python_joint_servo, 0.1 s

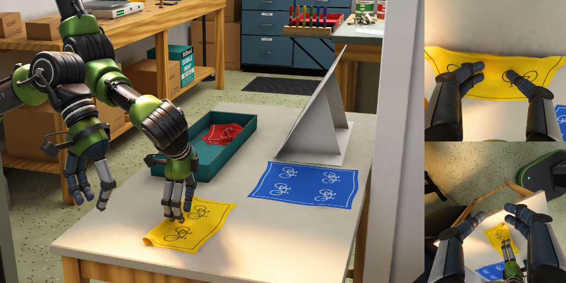R joints 5 -6 121 -12 -77 -163, 469 -277 166, 0 0 -100, -92 39 0, 31, tips 0 -25 145, 12 23 147, -12 24 147. L joints -34 27 54 -34 -101 -60, 533 -13 27, 0 -1 -100, 6 100 -1, 37, tips 0 28 145, 12 -26 146, -12 -27 146. Torso joints 715. Base. Camera 1006 -1127 621, -32 89 -34, 94 33 -1
right.servo_j([0.083, -0.109, 2.116, -0.210, -1.340, -2.848])
right.gripper.move(0.031)
right.move_thumb(0.000, -0.025, 0.145)
right.move_index(0.012, 0.023, 0.147)
right.move_middle(-0.012, 0.024, 0.147)
left.servo_j([-0.594, 0.480, 0.937, -0.591, -1.771, -1.052])
left.gripper.move(0.037)
left.move_thumb(0.000, 0.028, 0.145)
left.move_index(0.012, -0.026, 0.146)
left.move_middle(-0.012, -0.027, 0.146)
torso.move(0.715)
base.move(0.000, 0.000, 0.000)

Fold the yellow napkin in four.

right.gripper.move(0.032)
right.move_index(0.012, 0.023, 0.146)
right.move_middle(-0.012, 0.023, 0.147)
left.servo_j([-0.592, 0.491, 0.887, -0.578, -1.738, -1.021])
